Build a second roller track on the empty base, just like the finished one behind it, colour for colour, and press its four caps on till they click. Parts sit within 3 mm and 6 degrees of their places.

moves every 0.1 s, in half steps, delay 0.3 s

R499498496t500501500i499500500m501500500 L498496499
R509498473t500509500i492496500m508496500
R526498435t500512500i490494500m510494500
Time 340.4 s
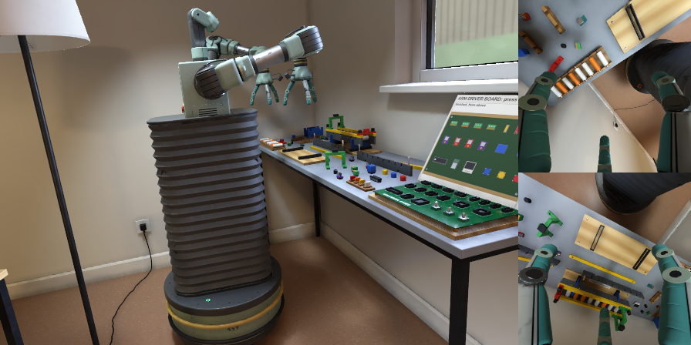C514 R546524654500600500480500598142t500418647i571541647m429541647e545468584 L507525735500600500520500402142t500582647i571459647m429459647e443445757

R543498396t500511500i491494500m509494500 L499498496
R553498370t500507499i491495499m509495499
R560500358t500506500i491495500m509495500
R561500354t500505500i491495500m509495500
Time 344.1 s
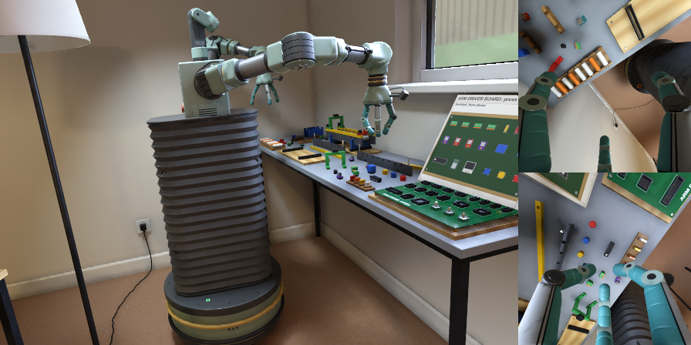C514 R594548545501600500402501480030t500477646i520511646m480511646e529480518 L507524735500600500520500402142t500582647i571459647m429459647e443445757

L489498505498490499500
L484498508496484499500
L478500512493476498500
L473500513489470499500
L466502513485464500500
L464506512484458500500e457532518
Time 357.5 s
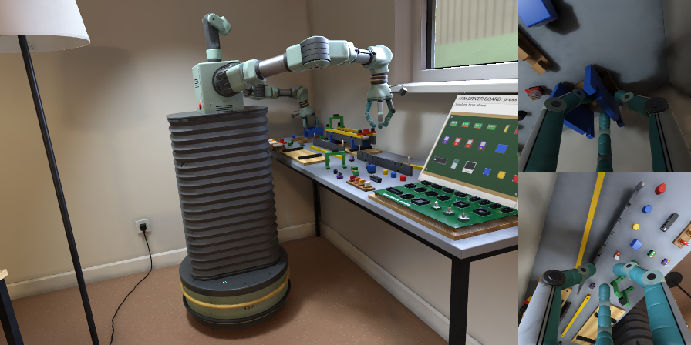C514 R610548588500600500404500473030t500477646i520511646m480511646e546480557 L576577812524597507473500596034t500526647i521488647m479488647e495511785

Lt500491496i489506495m511506495
Lt500495500i496502500m504502500
Lt500498501
Li500500502m500500502
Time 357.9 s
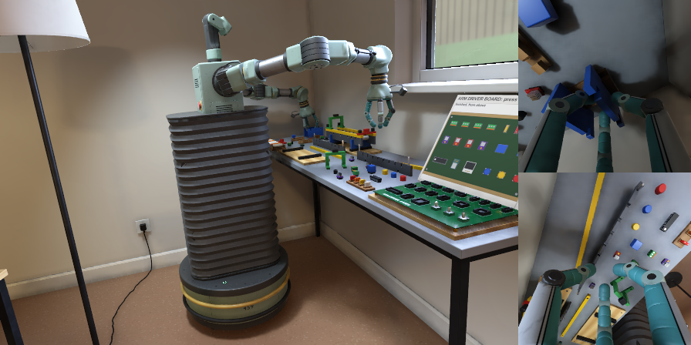C514 R610548588500600500404500473030t500477646i520511646m480511646e546480557 L576577812524597507473500596024t500520646i517490646m483490646e495511785

Lt500497499i497502499m503502499
Lt500489495i488507493m512507493
Lt500498500i499501500m501501500
Lt500496498i496503498m504503498
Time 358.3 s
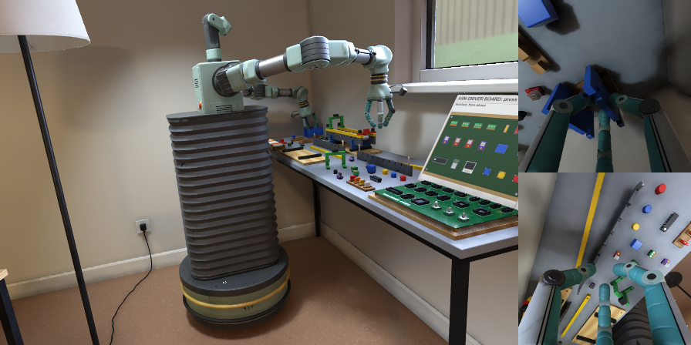C514 R610548588500600500404500473030t500477646i520511646m480511646e546480557 L576577812524597507473500596017t500517646i514492646m486492646e495511785

Lt500489494i491508494m509508494
Lt500485492i486511490m514511490
L497488497t500487493i489509492m511509492
L497472497i491509494m509509494
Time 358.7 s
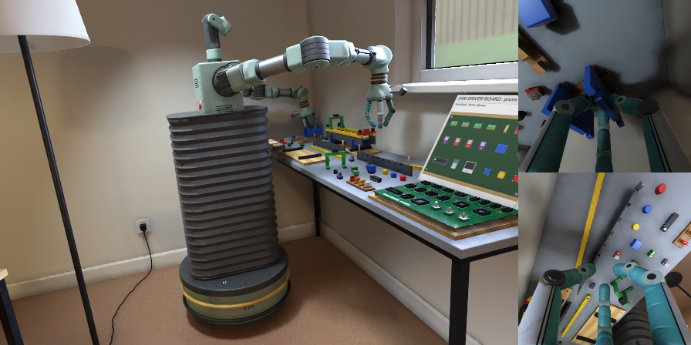C514 R610548588500600500404500473030t500477646i520511646m480511646e546480557 L576577812524597507473500596009t500515646i509493645m491493644e495511785

L496448491t500488494i490508493m510508493
L491422482
L484408457t500489495i491507494m509507494
L472408425501500502500m508507494
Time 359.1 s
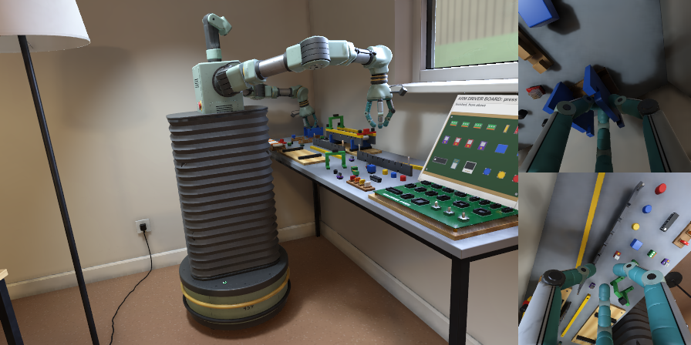C514 R610548588500600500404500473030t500477646i520511646m480511646e546480557 L576576812524597507472500596005t500514645i507494643m493494643e495511785

L460424395t500490495i492507495m508507495
L452442372501500504500m507506495
L446456359i493506495
L445468353501500504500t500491496i494506496m506506496
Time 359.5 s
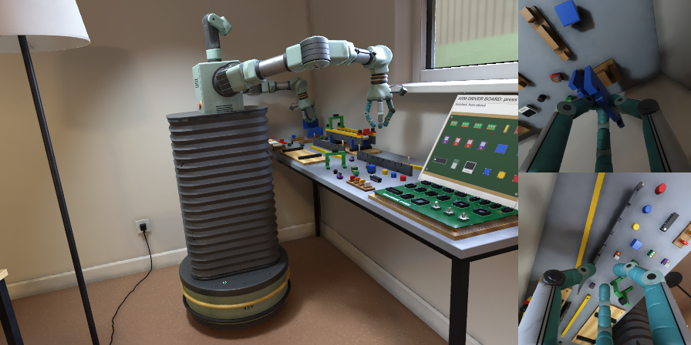C514 R610548588500600500404500473030t500477646i520511646m480511646e546480557 L574563805524597507472500596005t500514646i506494643m494494643e490505789

L444476349501500504500
L444484349501500504500m505506496
L443488347501502504500t500492496i495505496m505505496
L443490347501502504500i495505497m505505497
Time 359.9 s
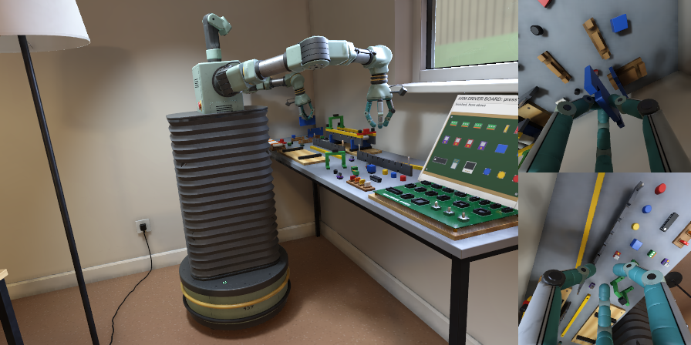C514 R610548588500600500404500473030t500477646i520511646m480511646e546480557 L566556785522597508472498596005t500515646i506494644m494494643e484501793

L443494347501502504500i496504497m504504497
L444496349501500504500
L444500349501500504500t500493497
L444502349501500504500
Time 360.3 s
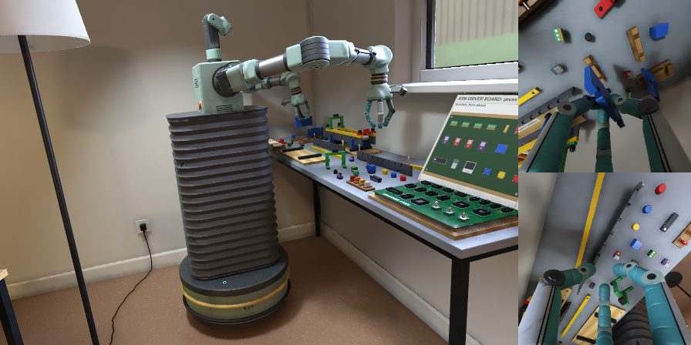C514 R610548588500600500404500473030t500477646i520511646m480511646e546480557 L558555762521597509473497596006t500515646i507494644m493494644e485501793

L444504349501500504500
L444508349501500504500
L444512351501500504500
L444520351
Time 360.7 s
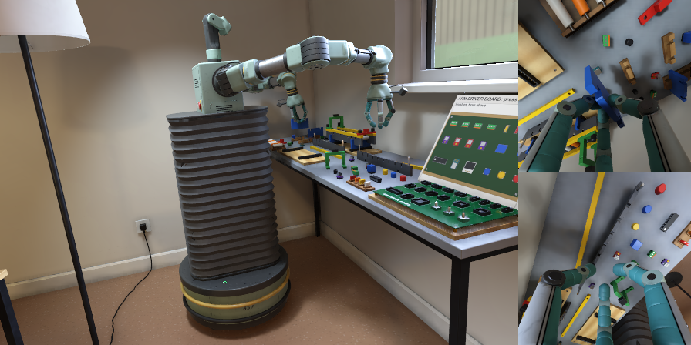C514 R610548588500600500404500473030t500477646i520511646m480511646e546480557 L550555739519598510473495596006t500515646i507494644m493494643e493501788

L445532355501502504500
L447546363
L455560386
L466568418501500502500
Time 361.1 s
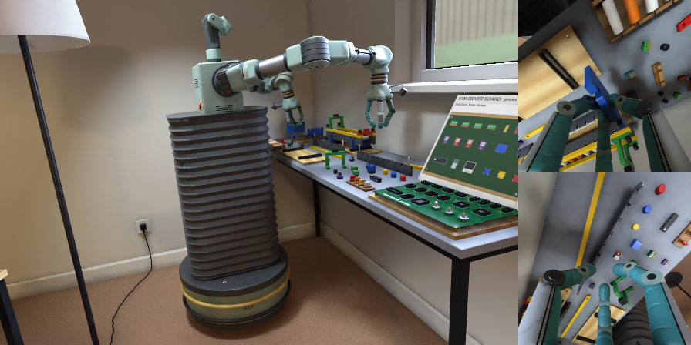C514 R610548588500600500404500473030t500477646i520511646m480511646e546480557 L542558716518598511473494596006t500515646i507494644m493494643e506503777

L479562452
hold
hold
hold
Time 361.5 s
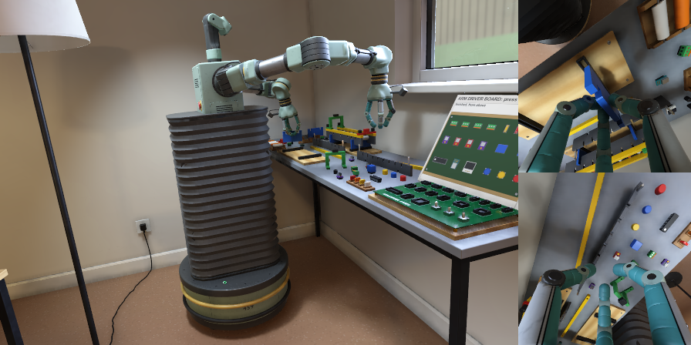C514 R610548588500600500404500473030t500477646i520511646m480511646e546480557 L536567699516598512474493596006t500515646i507494644m493494643e517510763

hold
hold
L498498501
hold
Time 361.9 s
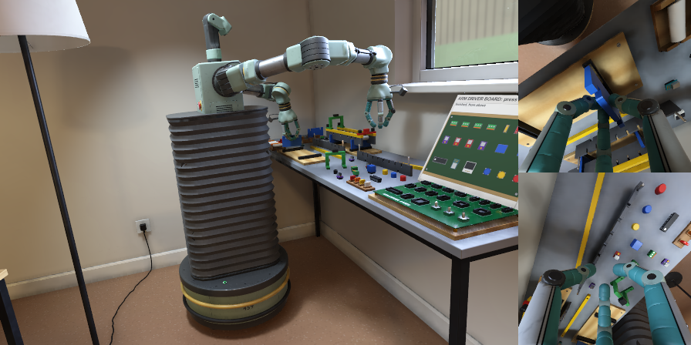C514 R610548588500600500404500473030t500477646i520511646m480511646e546480557 L535571697516598512473493596006t500515646i507494644m493494643e518514760

L497498503
hold
L499498502
L499498502
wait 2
L498502501502498499500
L500504500504496501500
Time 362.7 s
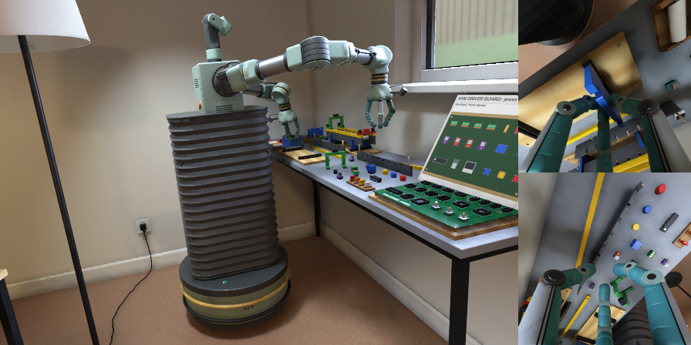C514 R610548588500600500404500473030t500477646i520511646m480511646e546480557 L535571698516598512474493596006t500515646i507494644m493494643e518515760

L500506500504494501500
L500506500
L498510501
L498512501
L501512502
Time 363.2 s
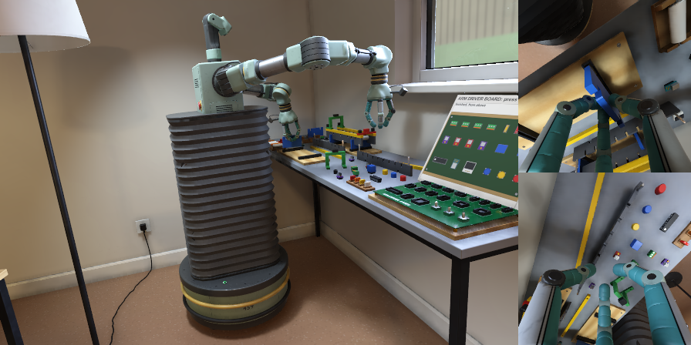C514 R610548588500600500404500473030t500477646i520511646m480511646e546480557 L535572698515598514472491595006t500515646i507494644m493494643e518515759

L503508503
hold
L501504502
L499506502
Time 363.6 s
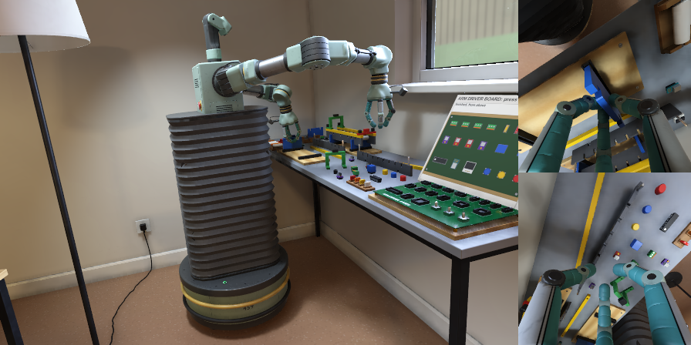C514 R610548588500600500404500473030t500477646i520511646m480511646e546480557 L536574698515598514471491595006t500515646i507494644m493494643e518516759

L496508501501500498500
L494510500502500491500
L491510498503500487500
L491508498
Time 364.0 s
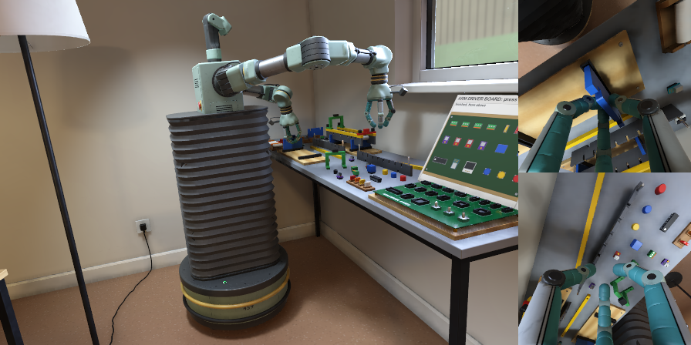C514 R610548588500600500404500473030t500477646i520511646m480511646e546480557 L536575698515598514471491595006t500515646i507494644m493494643e518517759

hold
hold
hold
hold
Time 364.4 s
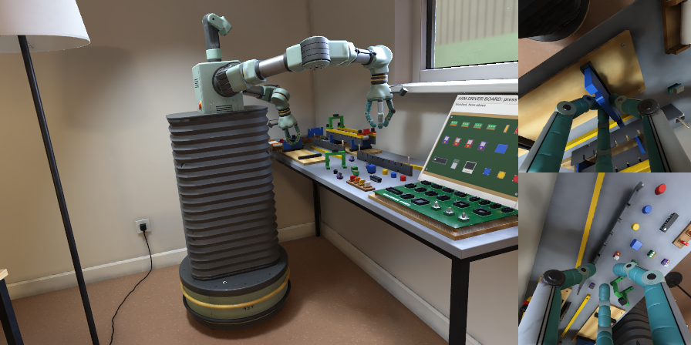C514 R610548588500600500404500473030t500477646i520511646m480511646e546480557 L535577698520597515470491595006t500515646i507494644m493494643e518517758

Lt500494497i497503498m503503498
Lt500498499i499501499m501501499
Lt500501500i501500500m499500500
Lt500502500i502499500m498499500
Lt500503500i503498500m497498500
Lt500504500i504498500m496498500
Lt500506500i509496502m491496502
Li509496502m491496502
Li508497502m492497502
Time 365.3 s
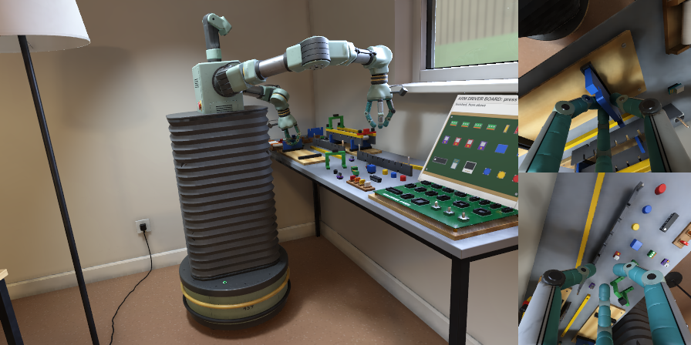C514 R610548588500600500404500473030t500477646i520511646m480511646e546480557 L535577697521597515470491595011t500518646i508493643m491493643e518518758

hold
L498496501i503499501m497499501
L498482501
L499464502
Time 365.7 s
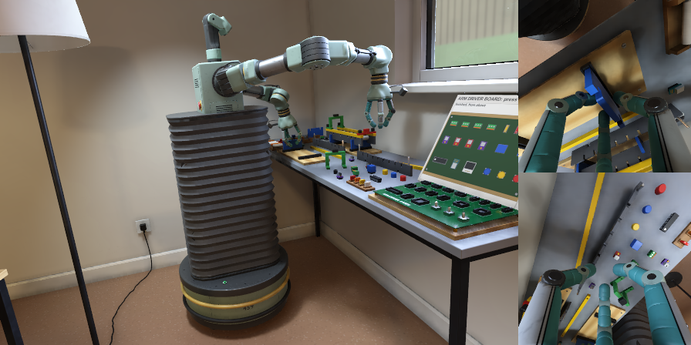C514 R610548588500600500404500473030t500477646i520511646m480511646e546480557 L535577697521597515470491595027t500523646i517489645m482489645e518518758

L503438512
L510424528
L525428562
L539444593498500501500
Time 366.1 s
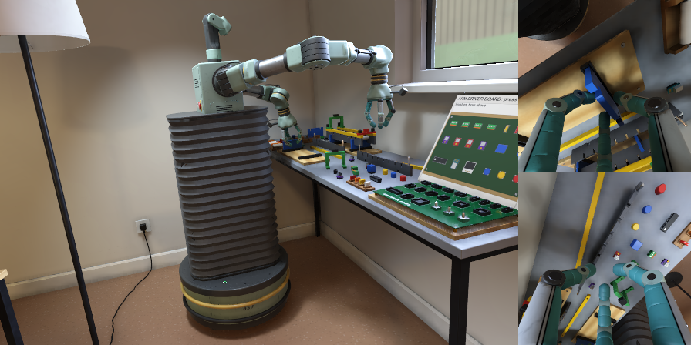C514 R610548588500600500404500473030t500477646i520511646m480511646e546480557 L535575698521597515470491595031t500524646i520488646m480488646e518517758

L550466619498500499500
L556482632
L557490638498502499500
L557494638498502499500
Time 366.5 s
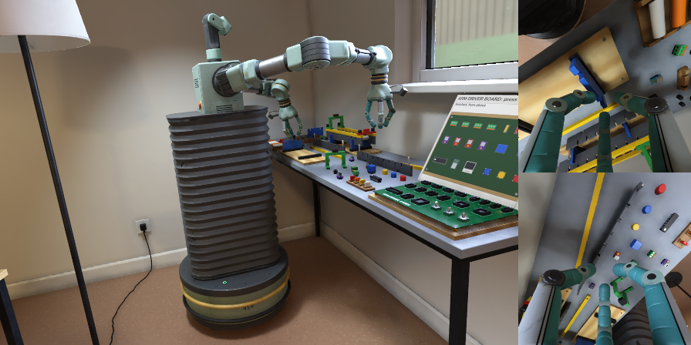C514 R610548588500600500404500473030t500477646i520511646m480511646e546480557 L538565704521597515470491595031t500523646i520488646m480488646e516509764

L557496638496502499500
L558498640
L558498640497500497500e438494547
L558498640497500497500e446492539
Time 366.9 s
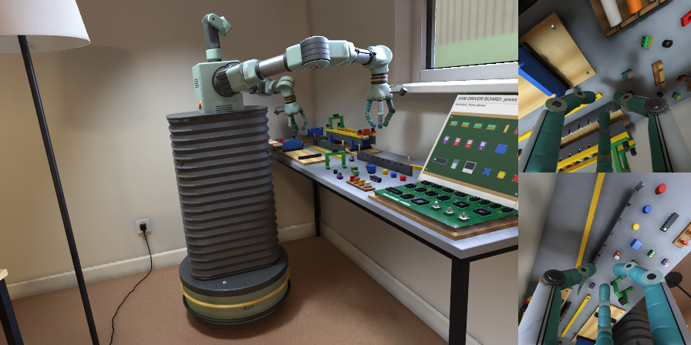C514 R610548588500600500404500473030t500477646i520511646m480511646e546480557 L547563724521597514471493595031t500524646i520488646m480488646e504507779

L558496640497500497500e456492530
L558496640497502497500e468496521
L558496640497502497500e479496514
L557498638
